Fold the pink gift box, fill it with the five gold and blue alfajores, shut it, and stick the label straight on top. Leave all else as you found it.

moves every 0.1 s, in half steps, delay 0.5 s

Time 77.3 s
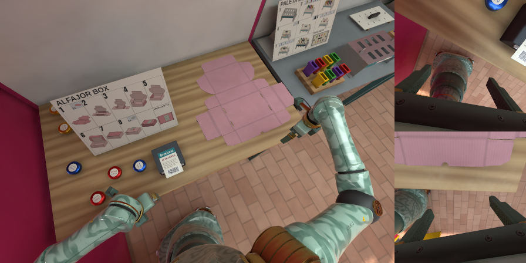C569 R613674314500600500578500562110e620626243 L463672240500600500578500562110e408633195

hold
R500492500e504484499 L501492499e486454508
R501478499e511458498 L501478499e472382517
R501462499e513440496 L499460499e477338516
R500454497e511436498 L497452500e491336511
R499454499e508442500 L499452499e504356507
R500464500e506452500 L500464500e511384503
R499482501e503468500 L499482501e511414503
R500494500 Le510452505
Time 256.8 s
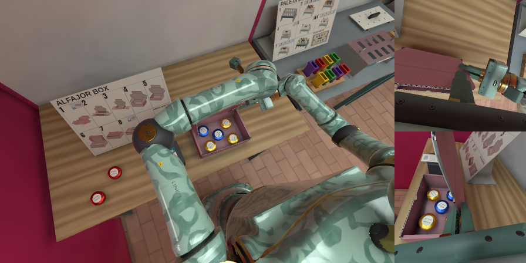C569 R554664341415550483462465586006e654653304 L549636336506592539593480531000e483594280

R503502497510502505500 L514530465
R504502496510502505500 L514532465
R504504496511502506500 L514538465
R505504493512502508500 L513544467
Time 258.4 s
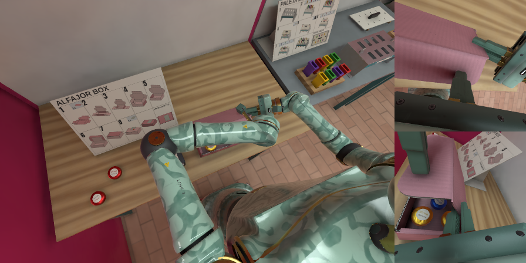C569 R557669334410543498468435568006e659661287 L559662314507591540593480531000e484608279

R505518485521498511500 L497530500
R505518485519498509500 L499524499
R503520486519498509500 L500518497
R502518487517498506500 L500514497
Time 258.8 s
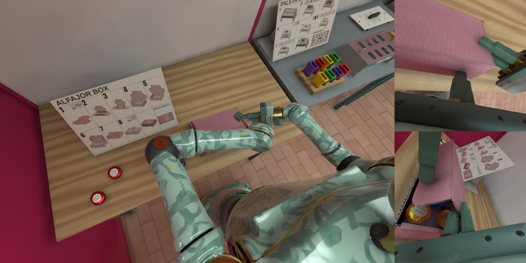C569 R559674331406533506475419553006e659665275 L559674313507592539593480531000e485616277

R500512492508498503500
hold
hold
hold
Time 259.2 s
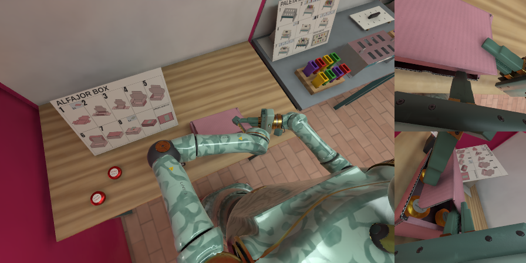C569 R560677329404524511482409538006e658667266 L559681312507592539593480531000e486621276

L493470493
L487442482
L465440492
L444456511
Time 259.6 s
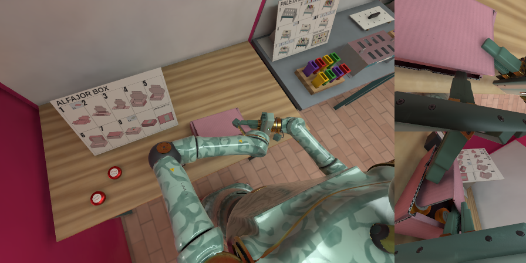C569 R560680328403520513485406530006e656668262 L560683310507592539593480531000e486622275

L427476527
L424498532
L442514523
R500502497500500500514 L464522508
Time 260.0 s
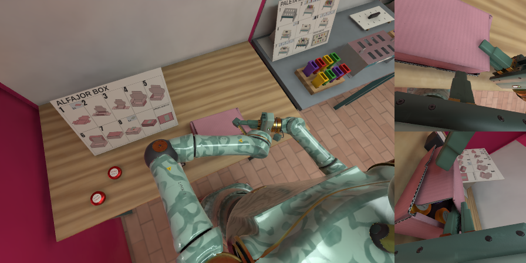C569 R560680328403520513485406530006e656668262 L558675308507592539593480531000e484619276

R500500497500500500509 L486516499
R504496499500500500497 L496506498
R530492497
R560488494499498501503
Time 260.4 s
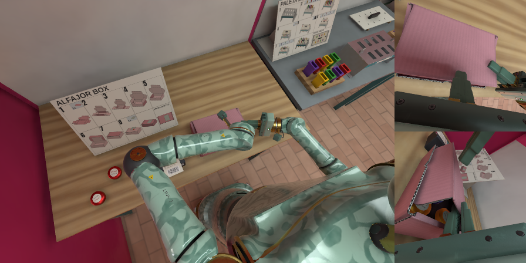C569 R560680328403520513485406530006e656668262 L543672314507592539593480532000e473614270

R577482492e555478480
R584478491500500500506 L500506497
R588474492 L502514493
R585472492 L505524490
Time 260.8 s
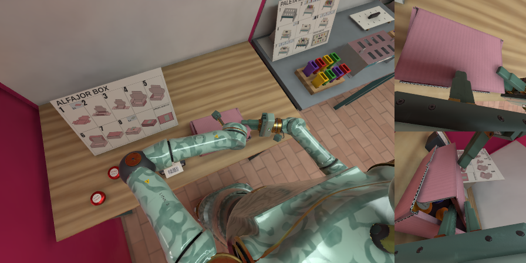C569 R561680327403520513485406530017e657668262 L540674314507592540593480531000e470616267

R555480495 L505526490
L502526490
L503528492
L503528492
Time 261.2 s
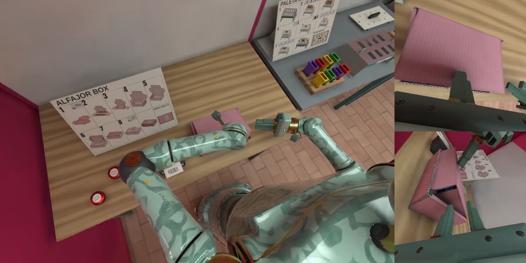C569 R578675325403520513485406530026e668663257 L540674314507592540593480531000e469616267

L503522494
L502518496
L500514497
L500512497
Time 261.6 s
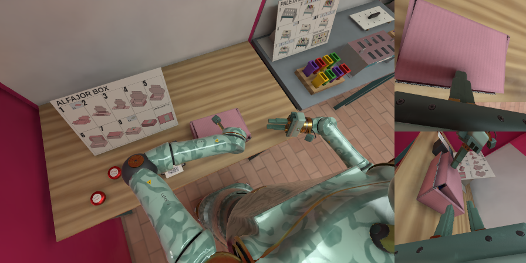C569 R588672325403520513485406530026e676658254 L541680312506592540593480532000e470619266

L501508499
L501506499
hold
hold
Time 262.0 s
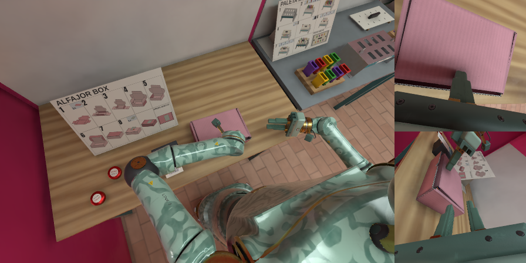C569 R588672325403520513485406530026e676658254 L541684311506592539593480532000e471622265

hold
R489490502485498498518 L500456500500502503500
R476480503469496499500 L497418503500506506500
R472476505463496499500 L490420507499512514500
